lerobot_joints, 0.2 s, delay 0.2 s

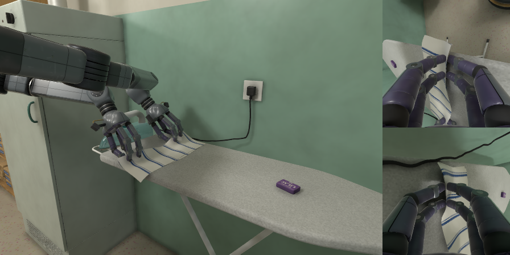R joints 77 -2 -82 26 -144 85 -57, 842 -132 910, 28 -58 -76, -10 -81 58, 0, tips 22 -9 174, 22 8 174, -22 8 174, -22 -9 174. L joints 67 30 -85 84 -85 53 135, 582 -135 908, 0 -59 -81, 0 81 -59, 0, tips 22 10 177, 22 -9 177, -22 -10 177, -22 8 177. Torso joints 685. Camera 67 -763 1240, 79 55 -27, 58 -82 1
{"right_j1.pos": 76.9, "right_j2.pos": -1.8, "right_j3.pos": -81.5, "right_j4.pos": 26.3, "right_j5.pos": -144.2, "right_j6.pos": 85.3, "right_j7.pos": -57.1, "right_grip.pos": 0, "right_thumb_x.pos": 22.0, "right_thumb_y.pos": -9.4, "right_thumb_z.pos": 174.4, "right_index_x.pos": 22.1, "right_index_y.pos": 8.5, "right_index_z.pos": 174.5, "right_middle_x.pos": -22.1, "right_middle_y.pos": 8.1, "right_middle_z.pos": 174.2, "right_ring_x.pos": -22.1, "right_ring_y.pos": -9.3, "right_ring_z.pos": 174.3, "left_j1.pos": 66.6, "left_j2.pos": 30.0, "left_j3.pos": -85.2, "left_j4.pos": 84.2, "left_j5.pos": -84.6, "left_j6.pos": 53.1, "left_j7.pos": 134.8, "left_grip.pos": 0, "left_thumb_x.pos": 21.8, "left_thumb_y.pos": 10.1, "left_thumb_z.pos": 176.6, "left_index_x.pos": 22.1, "left_index_y.pos": -9.0, "left_index_z.pos": 177.0, "left_middle_x.pos": -22.1, "left_middle_y.pos": -10.1, "left_middle_z.pos": 177.0, "left_ring_x.pos": -22.1, "left_ring_y.pos": 8.4, "left_ring_z.pos": 176.9, "t1.pos": 684.8}

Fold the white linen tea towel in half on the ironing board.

{"right_j1.pos": 77.2, "right_j2.pos": -3.4, "right_j3.pos": -81.3, "right_j4.pos": 24.3, "right_j5.pos": -144.4, "right_j6.pos": 84.9, "right_j7.pos": -57.4, "right_grip.pos": 1, "right_thumb_x.pos": 22.0, "right_thumb_y.pos": -18.5, "right_thumb_z.pos": 175.5, "right_index_x.pos": 22.1, "right_index_y.pos": 17.5, "right_index_z.pos": 175.5, "right_middle_x.pos": -22.1, "right_middle_y.pos": 17.2, "right_middle_z.pos": 175.3, "right_ring_x.pos": -22.1, "right_ring_y.pos": -17.4, "right_ring_z.pos": 175.4, "left_j1.pos": 66.5, "left_j2.pos": 31.0, "left_j3.pos": -85.0, "left_j4.pos": 84.8, "left_j5.pos": -84.3, "left_j6.pos": 53.4, "left_j7.pos": 134.3, "left_grip.pos": 0, "left_thumb_x.pos": 21.8, "left_thumb_y.pos": 18.2, "left_thumb_z.pos": 175.5, "left_index_x.pos": 22.1, "left_index_y.pos": -17.0, "left_index_z.pos": 175.0, "left_middle_x.pos": -22.1, "left_middle_y.pos": -17.3, "left_middle_z.pos": 175.0, "left_ring_x.pos": -22.1, "left_ring_y.pos": 17.3, "left_ring_z.pos": 174.9, "t1.pos": 684.7}
